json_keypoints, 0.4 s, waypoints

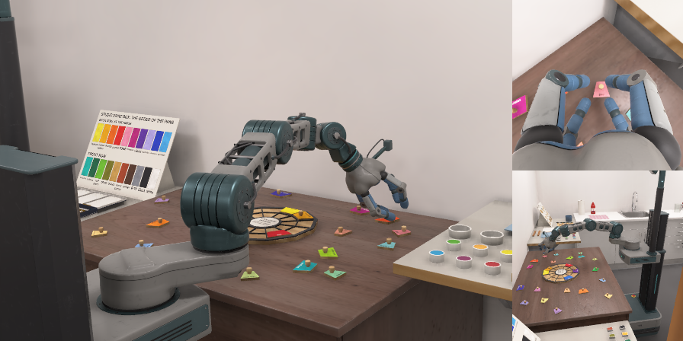R 844 -94 925, 49 -42 -76, -87 -19 -46, 44, tips 0 -32 158, 31 0 157, 0 31 157, -32 0 157. Base. Camera -790 -1042 1508, 73 63 -25, 64 -76 -5
{"arm": {"points": [785.1, -44.2, 1016.6, 871.9, -88.2, 939.5, 816.3, -100.3, 910.4], "thumb": [0.0, -31.6, 157.6], "index": [31.4, 0.0, 157.4], "middle": [0.0, 31.3, 157.4], "ring": [-31.7, 0.0, 157.4]}, "base": [0.0, 0.0, 0.000]}

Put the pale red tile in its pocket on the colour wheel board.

{"arm": {"points": [804.5, -64.5, 1000.2, 888.7, -112.7, 922.8, 832.8, -121.9, 893.9], "thumb": [0.0, -30.1, 157.1], "index": [30.0, 0.0, 156.8], "middle": [0.0, 29.9, 156.8], "ring": [-30.2, 0.0, 156.9]}, "base": [0.1, 0.0, 0.000]}
